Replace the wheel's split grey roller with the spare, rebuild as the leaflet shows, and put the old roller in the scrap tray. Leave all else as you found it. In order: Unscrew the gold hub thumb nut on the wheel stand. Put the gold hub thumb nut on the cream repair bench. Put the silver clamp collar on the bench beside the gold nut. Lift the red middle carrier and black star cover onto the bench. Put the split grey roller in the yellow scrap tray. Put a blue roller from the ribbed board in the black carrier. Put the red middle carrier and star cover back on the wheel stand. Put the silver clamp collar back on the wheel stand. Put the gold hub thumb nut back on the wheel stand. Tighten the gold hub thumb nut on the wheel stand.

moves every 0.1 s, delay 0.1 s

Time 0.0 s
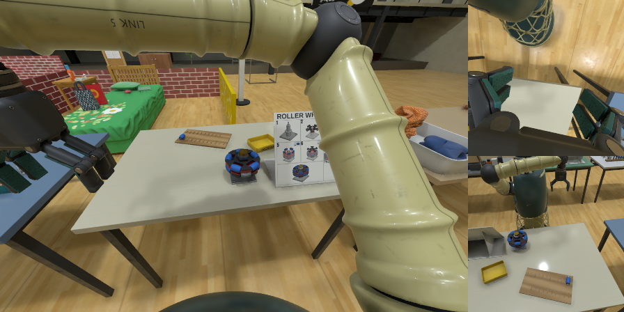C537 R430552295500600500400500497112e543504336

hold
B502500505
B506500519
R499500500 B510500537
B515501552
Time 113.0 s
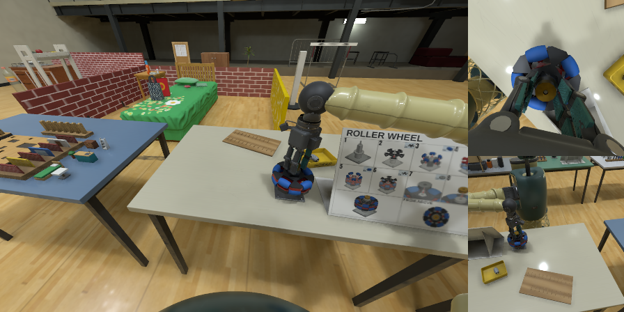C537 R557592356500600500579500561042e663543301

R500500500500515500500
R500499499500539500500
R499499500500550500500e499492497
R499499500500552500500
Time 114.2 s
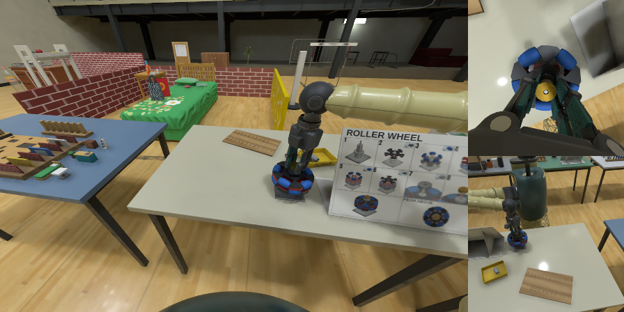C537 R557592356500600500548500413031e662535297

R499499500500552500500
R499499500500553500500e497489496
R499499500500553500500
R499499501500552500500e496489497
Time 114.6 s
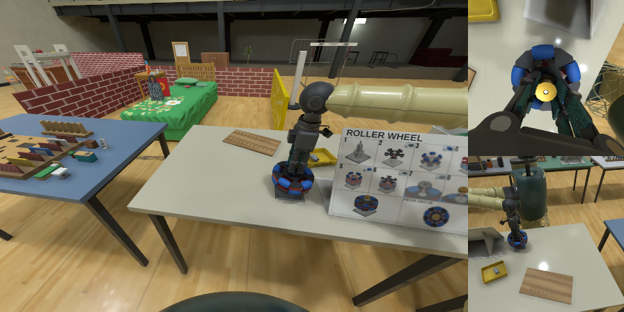C537 R557592356500600500473500404031e661530295

R498499501500552500500
R498499501500552500500e495488497
R498499501500553500500
R499499501500553500500e495487496
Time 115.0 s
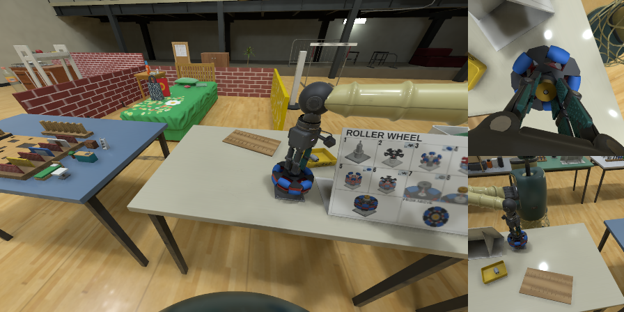C537 R557592356500600500413500451031e660525294

R499499501500553500500
R499499501500552500500e494485495
R499499501500552500500
R499499501500552500500e493484494
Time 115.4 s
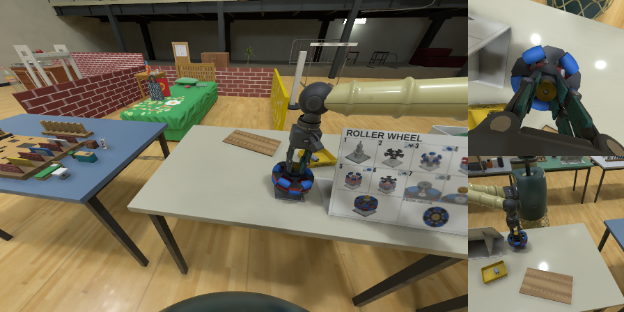C537 R557592356500600500404500527031e657519292

R499499501500552500500
R499499501500553500500e491482494
R499500501500554500500e490482494
R499500501500554500500e488480493
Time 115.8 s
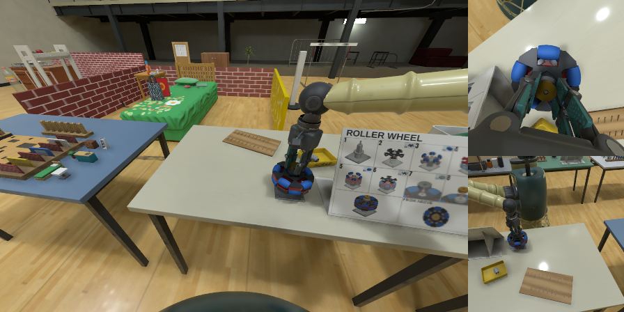C537 R557592356500600500452500587031e654511289

R499499501500555500500e486478492
R499499501500541500500
R499499501500518499500
R499499501500504500500
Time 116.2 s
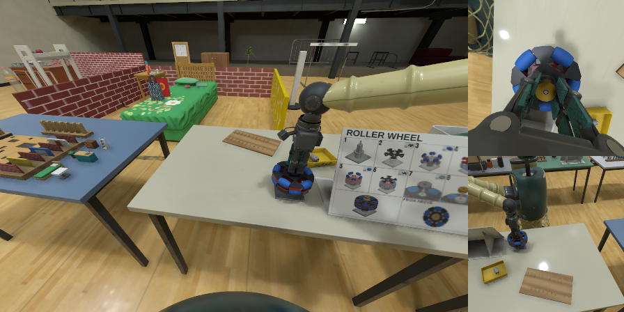C537 R557592356500600500523500597031e649503285

hold
R499499501500499500515
R499499501500485500511e505508504
R499499501500463500500e511518507
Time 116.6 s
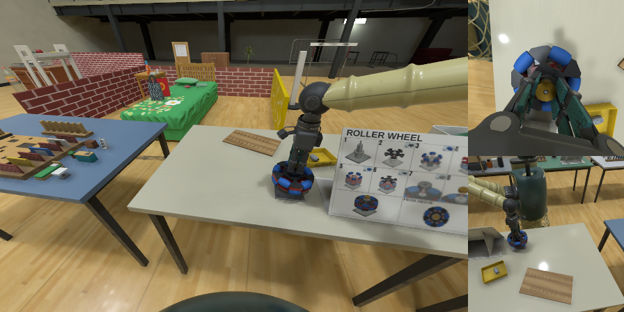C537 R557592356500600500527500596032e649502285

R500501500500449500500
R500500500500446500500e513522508
R499499500500445500500
R500500500500445500500e511521507
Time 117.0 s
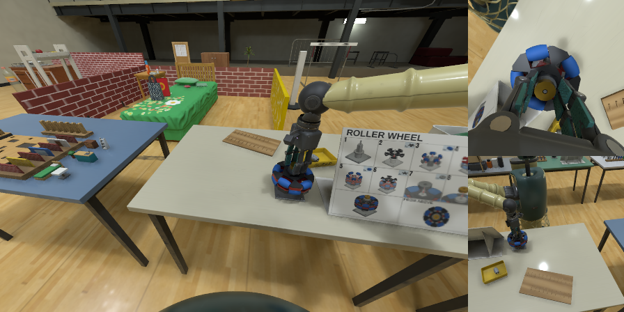C537 R557592356500600500462500593042e653510288

R500501500500445500500
R500500500500447500500e508518507
R499500500500448500500
R499501499500448500500e506516506
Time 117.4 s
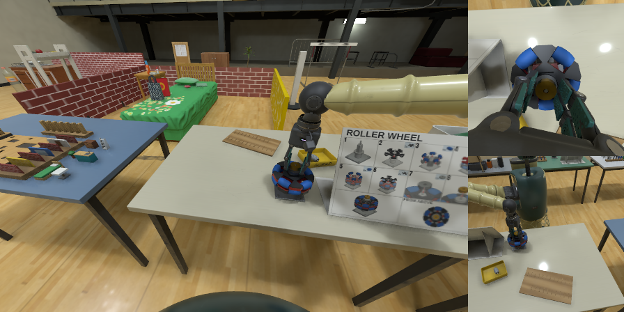C537 R557592357500600500407500536042e657518291

R499500499500448500500
R500500500500448500500e504515506
R500500500500448500500
R499500500500448500500e505514505
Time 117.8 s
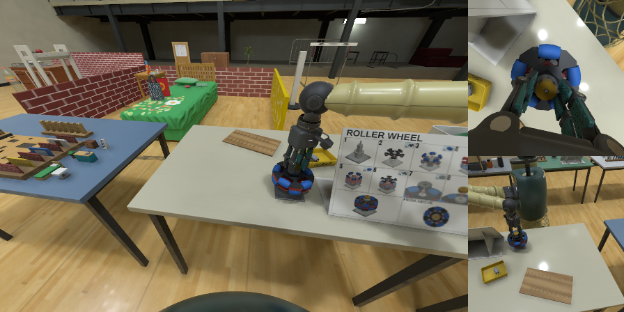C537 R557592356500600500408500460042e660524294

R499499499500448500500
R499500500500448500500e503512505
R499500500500448500500
R500500500500448500500e503512505
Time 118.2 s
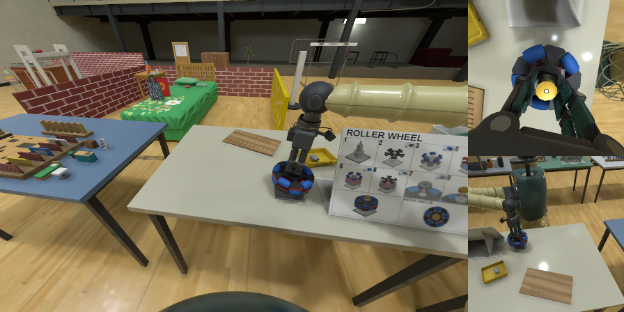C537 R557592356499600500464500407042e661530296

R500499500500448500500
R500500500500448500500e502511505
R499500500501448500500
R499500500500448500500e502510504
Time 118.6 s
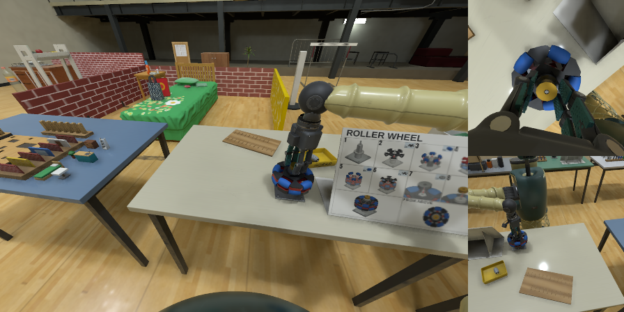C537 R557592356500600499540499408042e662534298

R499499499500448500500
R500500500500447500500e502511504
R500500500500448500500
R500500500500448500500e501510504
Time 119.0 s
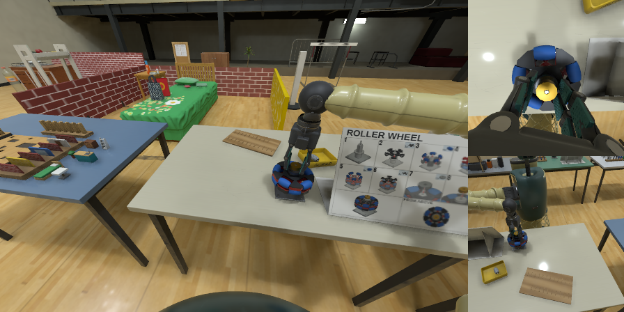C537 R557591356500600500593500464042e663539299

R499500500500448500500
R499500500500448500500
R500499500500448500500e501509504
R500499499500459500500
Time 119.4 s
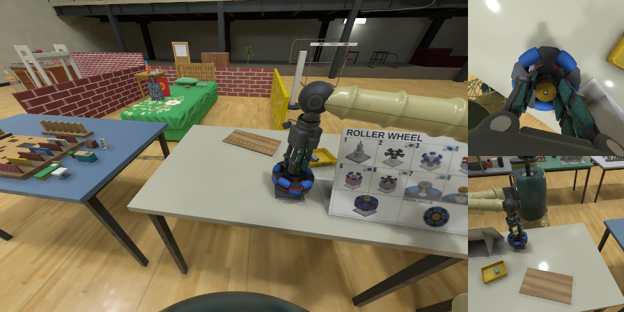C537 R557592356500600500592500540042e663542301

R500500499500480500500
R499501500500507500482
R499500500500533500500e499495498
R499500500500548500500
